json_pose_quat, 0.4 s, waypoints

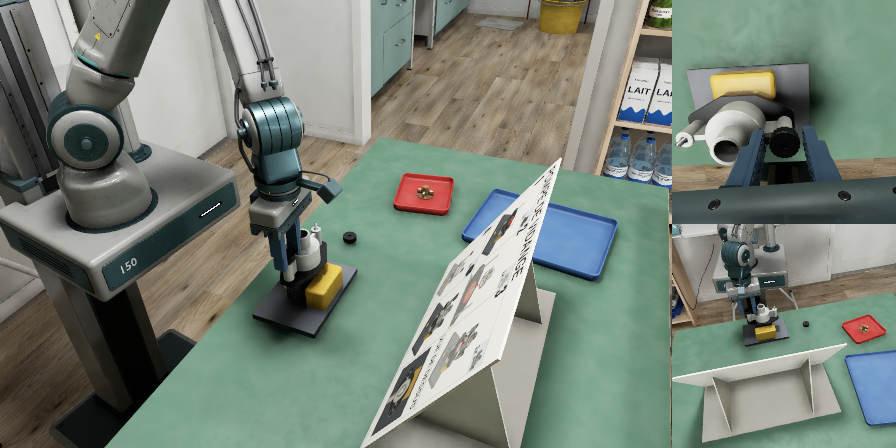R 432 54 133, 0 0 -100, 19 -98 0, 35. Camera 891 -442 674, -48 66 -59, 83 56 -4
{"arm": {"position": [0.432, 0.054, 0.133], "rotation": [0.002, 0.996, 0.094, -0.001], "gripper": 0.035}}

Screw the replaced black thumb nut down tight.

{"arm": {"position": [0.432, 0.054, 0.135], "rotation": [-0.001, 0.876, 0.483, 0.002]}}
